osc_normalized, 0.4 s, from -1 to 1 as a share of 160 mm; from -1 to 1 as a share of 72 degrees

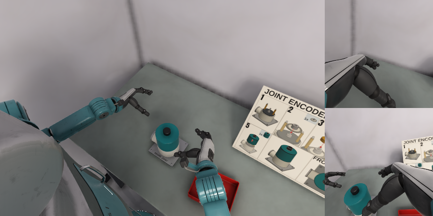R 431 45 196, -11 78 -62, 99 14 0, 96, tips 15 -12 123, 24 106 124, 6 107 125. L 448 330 131, 61 -51 -60, -64 -77 0, 96, tips 15 12 123, 24 -105 124, 7 -107 125. Base. Camera 189 -201 893, 31 50 -81, 79 -61 -7

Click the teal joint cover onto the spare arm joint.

[0.028, -0.163, 0.129, 0.000, 0.000, 0.000, -1.00, 0.000, 0.000, 0.000, 0.000, 0.000, 0.000, 0.000, 0.000, 0.000, 0.000, 0.000, 0.000, 0.000, 0.000, 0.000, -1.00, 0.000, 0.000, 0.000, 0.000, 0.000, 0.000, 0.000, 0.000, 0.000, 0.000, 0.000, 0.000]
